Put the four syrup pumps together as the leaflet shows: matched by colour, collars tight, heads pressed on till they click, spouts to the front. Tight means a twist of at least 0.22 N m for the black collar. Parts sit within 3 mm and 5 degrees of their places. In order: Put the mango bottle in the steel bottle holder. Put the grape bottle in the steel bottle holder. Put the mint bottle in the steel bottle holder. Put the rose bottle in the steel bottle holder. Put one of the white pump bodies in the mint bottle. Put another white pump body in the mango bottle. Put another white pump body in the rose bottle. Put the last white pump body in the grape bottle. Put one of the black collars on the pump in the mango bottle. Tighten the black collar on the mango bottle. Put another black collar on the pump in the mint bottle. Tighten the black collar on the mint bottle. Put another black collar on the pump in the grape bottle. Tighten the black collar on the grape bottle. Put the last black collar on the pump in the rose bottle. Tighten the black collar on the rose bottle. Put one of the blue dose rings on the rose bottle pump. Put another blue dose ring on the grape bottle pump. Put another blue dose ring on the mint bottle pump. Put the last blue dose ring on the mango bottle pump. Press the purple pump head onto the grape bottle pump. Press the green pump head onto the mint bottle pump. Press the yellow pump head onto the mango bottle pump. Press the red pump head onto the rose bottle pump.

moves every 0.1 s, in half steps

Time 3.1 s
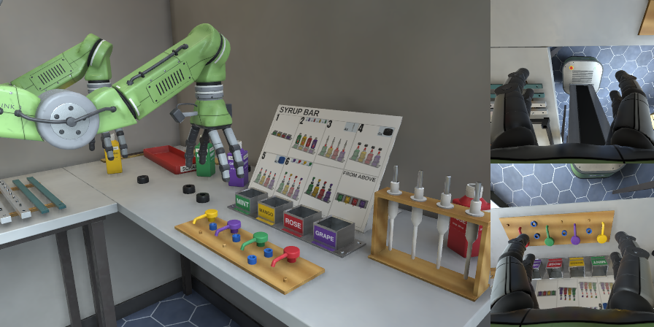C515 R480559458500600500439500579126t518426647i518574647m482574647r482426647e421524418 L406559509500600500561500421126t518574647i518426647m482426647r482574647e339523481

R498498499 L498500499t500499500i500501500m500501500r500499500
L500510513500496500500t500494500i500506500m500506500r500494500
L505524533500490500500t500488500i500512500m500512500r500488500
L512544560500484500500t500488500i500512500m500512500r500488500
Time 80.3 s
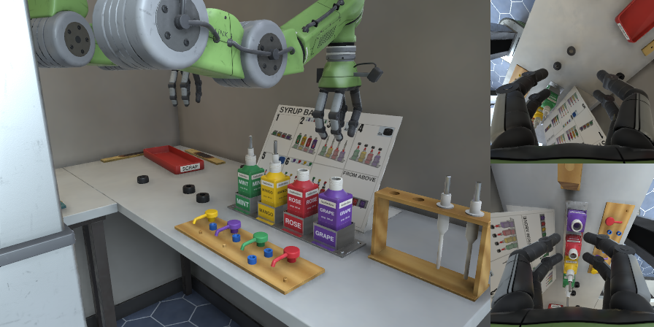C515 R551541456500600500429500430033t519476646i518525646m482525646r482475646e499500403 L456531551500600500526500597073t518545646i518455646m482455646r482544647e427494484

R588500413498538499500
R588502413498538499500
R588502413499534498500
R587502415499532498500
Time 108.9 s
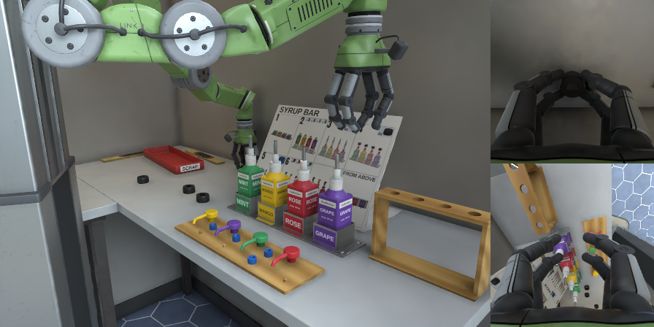C515 R549530424500600500411500454032t518476646i518524646m482524646r482476647e478493407 L500601606500600500439500579023t518520646i518480646m482480646r482520646e460511545

L498442493t500476489i500532483m500533483r500467483
L500412485500496500500t500483493i500526488m500524489r500473487
L502392471499492502500i500526487m500524488
L506390452499486502500t499485493r500472487
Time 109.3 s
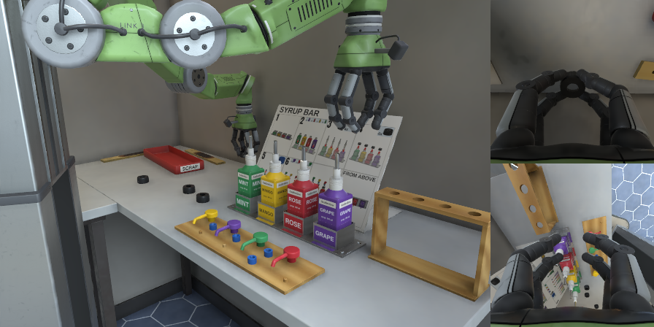C515 R549530424500600500411500454032t518476646i518524646m482524646r482476647e478493407 L500584603500600500437500577013t520514644i518485645m482486645r482517645e457513538

L509398434498480501500r500473487
L512410416498476501500t498486494i500524489m500522490r500475489
L514424404498472501500t498487494i500522489m500521490r500477489
L515438394498468501500t498488494i500521490m500520491r500477490
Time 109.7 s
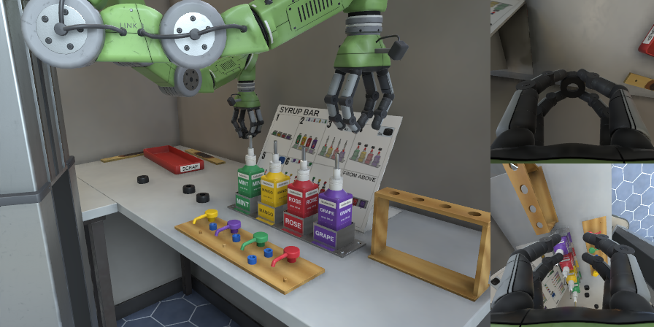C515 R549530424500600500411500454032t518476646i518524646m482524646r482476647e478493407 L503564586501600501424500565013t520514645i518485645m482485645r482517645e454515526

L516446388498466501500t498488494i500520491m500519491r500478490
L521452385498464501500t498488495m501519492r501479491
L523456386498462501500m501519491r501478490
L527458387498458501500t498486494i501522490m501520490r501477489
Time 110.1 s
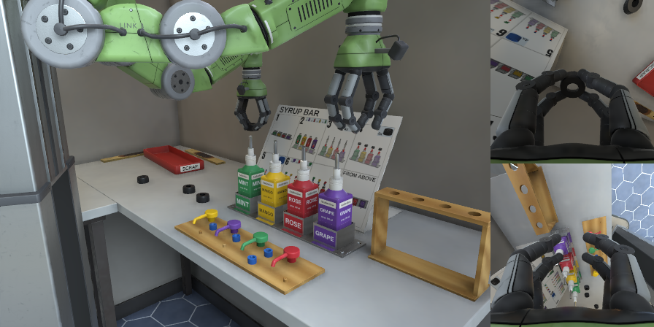C515 R549530423500600500411500454032t518476646i518524646m482524646r482476647e478493407 L507554562500600501410500543014t520515645i518485645m482485645r482517645e450515514

L533460389496456501500
L538462390496452499500
L542464393498448499500t498487494i501521491m501520491r501477490
L542468392498446501500
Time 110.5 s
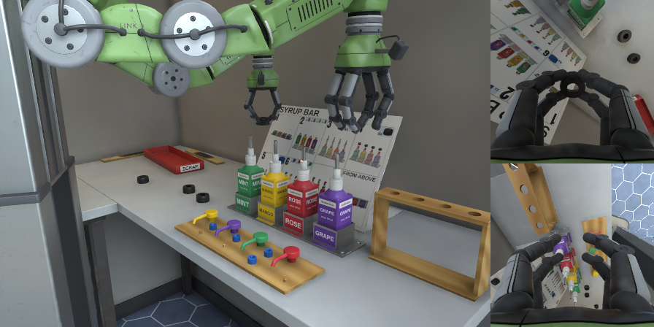C515 R549531423500600500411500454032t518476646i518524646m482524646r482476647e478493407 L515546539501600501400500508014t520515645i518485645m482485645r482517645e450512507

L538474390498446501500
L526480385498446499500
L510486380498450499500
L494496379498454499500t498486494i501521490m501520491r501477490
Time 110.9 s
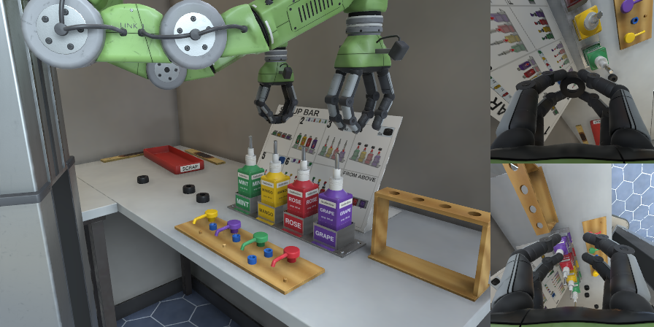C515 R549531423500600500411500454032t518476646i518524646m482524646r482476647e478493407 L521541514500600501405500470014t520515645i518485645m482485645r482517645e450507501

L484502385498458499500
L480508405498468499500i501521490m501520491r501477490
Re502502501 L483514428498476499500i501521491m501520491r501477490e479494487
L491518460498486499500i501521491m501520491r501477490
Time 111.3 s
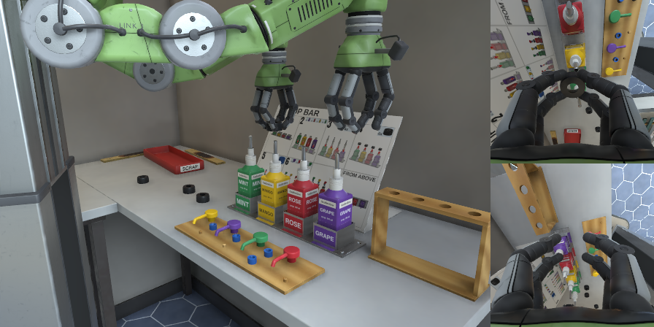C515 R549531423500600500411500454032t518476646i518524646m482524646r482476647e478493407 L518543493500600501415500447014t520515645i518485645m482485645r482517645e445507496

L496518484t498488495i501518492m501517493r501480491
L497514497t498490496i502516493m502515494r502482493
L498506499498500499500t498492497i502513495m502512495r502485494
Li502513495m502512495r502485494
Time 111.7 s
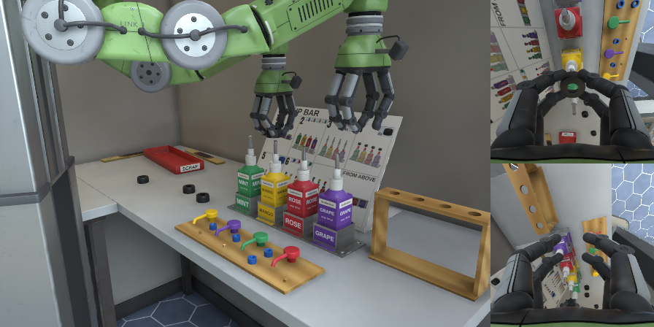C515 R549531423500600500411500454032t518476646i518524646m482524646r482476647e478493407 L517546491500600500417500445015t519515645i518485645m482485645r482517645e444508496

Li502513495m502512496r502484494
Li502513495m502513495r502484494
Li502513495m502513495r502484494
Li502513495m502513495r502485494
Li502513495m502513495r502485494
L498500501i502513495m502513495r502485494
L497500503i502513495m502513495r502485494
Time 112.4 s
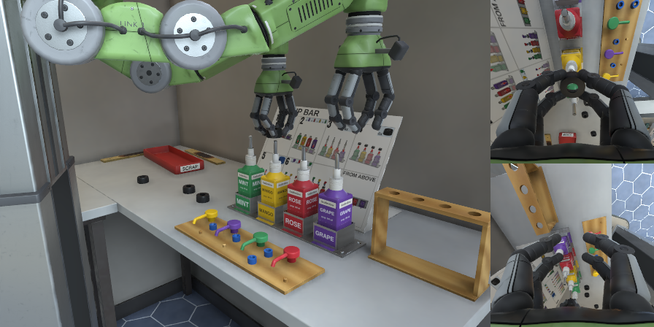C515 R549531423500600500411500454032t518476646i518524646m482524646r482476647e478493407 L517546491500600500416500445015t519515645i518484645m482484645r482517645e444508496

Li502513495m502513495r502485494
Li502513495m502512495r502485494
L498500499i502513495m502512495r502485494
Li502513495m502512495r502485494
L500508500i502513495m502512495r502485494
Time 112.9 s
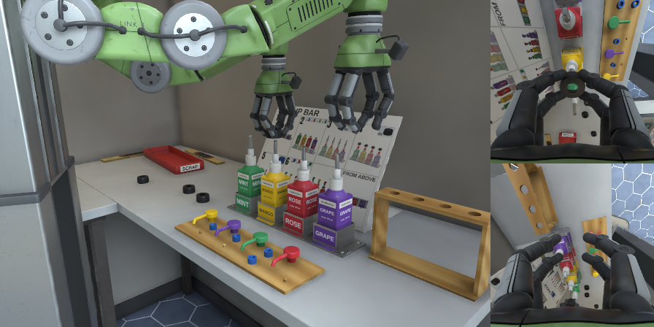C515 R549531423500600500411500454032t518476646i518524646m482524646r482476647e478493407 L517546492500600500416500445015t519515645i518484645m482484645r482517645e444508496

L501524498i502513495m502513496r502485494
L501544498i502513495m502513496r502485494
L501558498i502514495m502513496r502485494
L498564499t498491496i502515494m502514494r502483493
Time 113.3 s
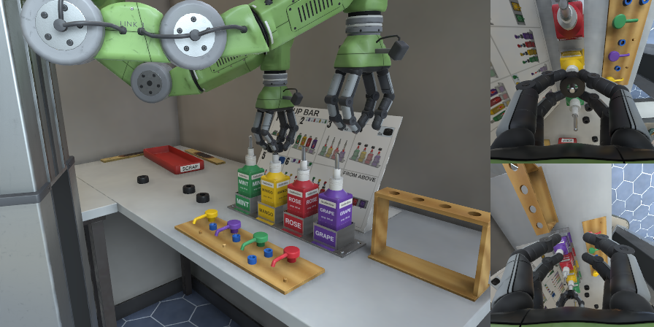C515 R549531423500600500411500454032t518476646i518524646m482524646r482476647e478493407 L518557491500600500416500445015t519515645i518484645m482484646r482517645e444514496

L498560501t498489495i502517493m502517493r502481492
L498544501500526500500t498488495i502519492m502519492r502479491
L498518499500570500500t499487494i502520491m502519491r502479490
L496504499501602498500i502520491m502519492r502479491
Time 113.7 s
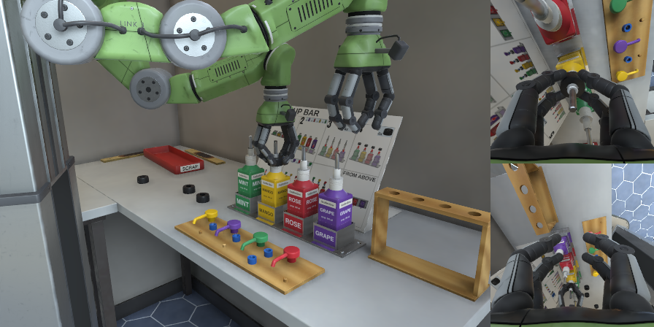C515 R549530423500600500411500454032t518476646i518524646m482524646r482476647e478493407 L518564491500600500403500476014t519515645i518485645m482485645r482517645e443518496

L496504499500614500500i502520492m502519492r502479491
L496502499500616500500i502520491m502519492r502478491
L498502499500616500500t498487494i503521490m503520491r502478490
L498502501499614502500i503521490m503520491r503478490
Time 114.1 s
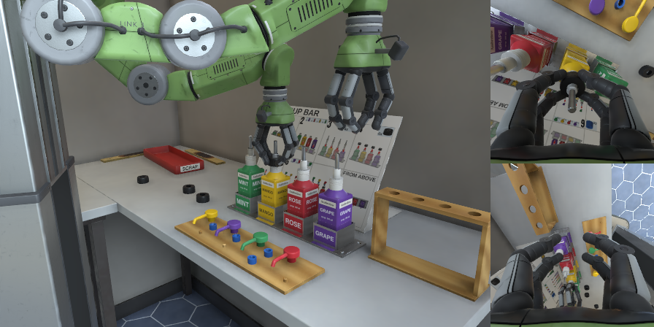C515 R549531423500600500411500454032t518476646i518524646m482524646r482476647e478493407 L518564491500600500419500558014t519515645i518485645m482485645r482517645e442515496

L496502501499614502500i503521490m503520491r503478490
L496502499500616500500i503521490m503520491r503477489
L498502499500616500500t498486494i503521490m503520491r503477489
L498502501500614500500i503521490m503521491r503477489
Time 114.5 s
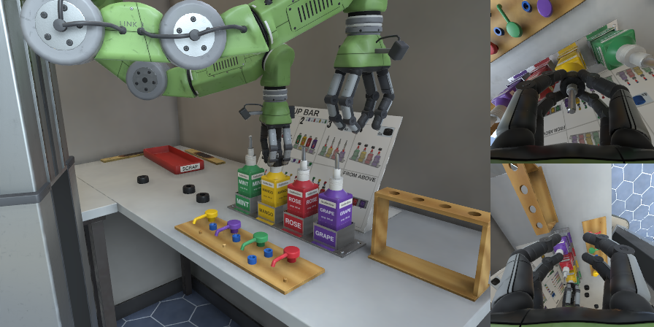C515 R549530423500600500411500454032t518476646i518524646m482524646r482476647e478493407 L518564491500600500480500598014t519515645i518485645m482485645r482516645e442512496

L498502501500614500500i503522490m503521491r503477489
L498502501500614500500i503522490m503521491r503477489
L498502501500616500500i503521490m503521491r503477489
L498502499502616501500i503521491m503520491r503477490
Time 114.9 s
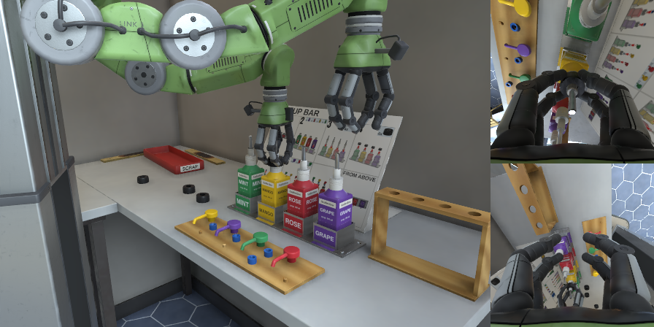C515 R549530423500600500411500454032t518476646i518524646m482524646r482476647e478493407 L518564491500600500570500572014t519515645i518485645m482485645r482516645e441509496

L498502499502614501500i503521491m503520491r503477490
L498502501500614500500i503521491m503520491r503477490
L498502501500616500500i503521490m503520491r503477489
L498502501500614500500i503521490m503520491r503477490
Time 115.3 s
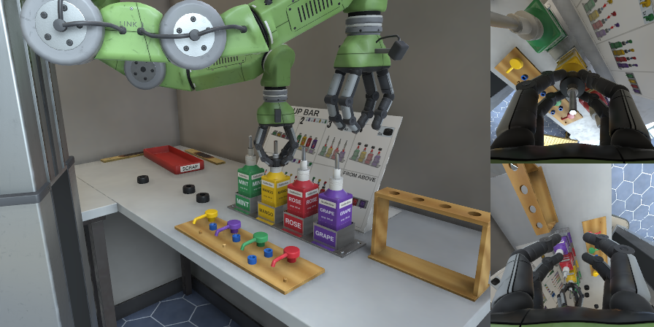C515 R549530423500600500411500454032t518476646i518524646m482524646r482476647e478493407 L518565491500600500600500505014t519515645i518485645m482485645r482516645e441506496

L498502499500614500500i503521490m503520491r503478490e498500499
L498502499500614500500i503521490m503520491r503477490
L498502499500616500500i503521491m503520491r503477490e498502499
L498502499500616500500i503521490m503520491r503477489
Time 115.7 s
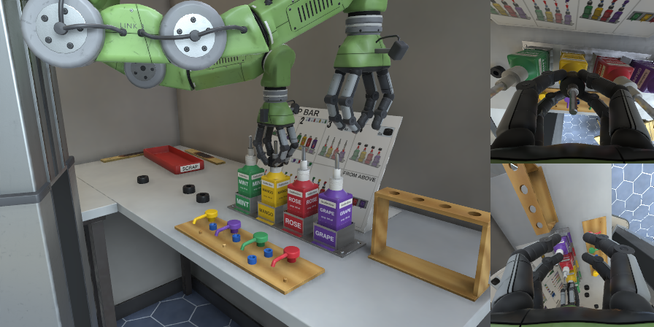C515 R549530423500600500411500454032t518476646i518524646m482524646r482476647e478493407 L518565491500600500569500428014t519515645i518485645m482485645r482516645e441506496

L498502499500616500500i503521490m503520491r503477489e498502499
L496502499500616500500i503521490m503520491r503477489
L496502501500614500500i503521490m503521491r503477490
L498502501498614499500i503521490m503521491r503477490
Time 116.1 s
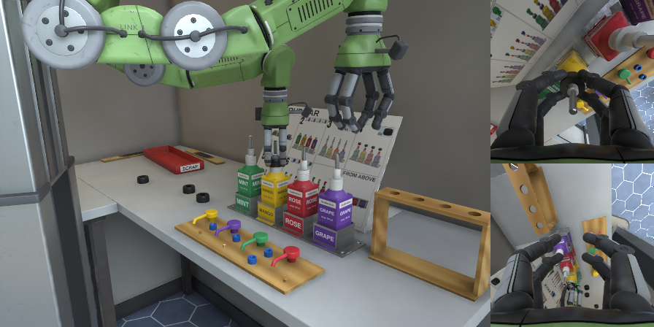C515 R549530423500600500411500454032t518476646i518524646m482524646r482476647e478493407 L518565491500600500480500402014t519515645i518485645m482485645r482516645e441504496

L498502499498614499500i503521490m503521491r503477489
L496502499500590500500i503521490m503520491r503477489
L496502499500544500500i503521490m503520491r503477489
Li504521490m504521491r503477490
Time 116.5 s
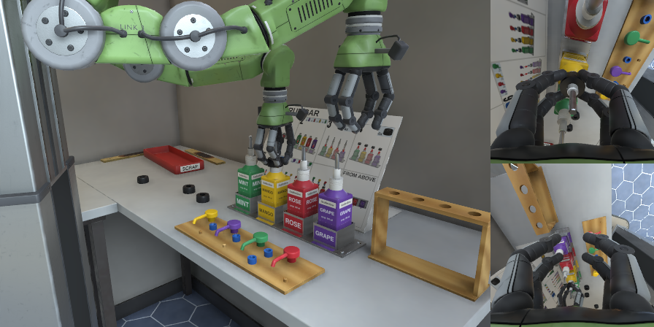C515 R549530423500600500411500454032t518476646i518524646m482524646r482476647e478493407 L518565491500600500434500425014t519515645i518485645m482485645r482516645e441502496

Li504521490m504521491r504477490
Li504521490m504521491r504477489
L498498499500500500500i504521490m504521491r504477489
Li504521490m504521491r504477489
Li504521490m504521491r504477489
L498500499i504521490m504521491r504477489
Lt499492497i502513495m502513495r502486495
L498500499500496500500t500499499i500502499m500502499r500497499
L498502499500494500500t500501500i500499500m500499500r500501500e502508501
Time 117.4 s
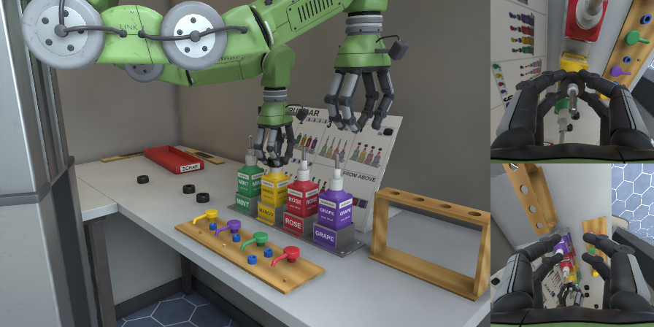C515 R549530423500600500411500454032t518476646i518524646m482524646r482476647e478493407 L518565491500600500435500424015t519515645i518484645m482484645r482517645e441502496

L498502499500492500500t500501500i500499500m500499500r500501500
L498500499500486500500t500502500i500498500m500498500r500502500
L498500499500476500500t500503500i500498500m500498500r500502500
L498500499500456500500t499507500i500493500m500493500r500507500
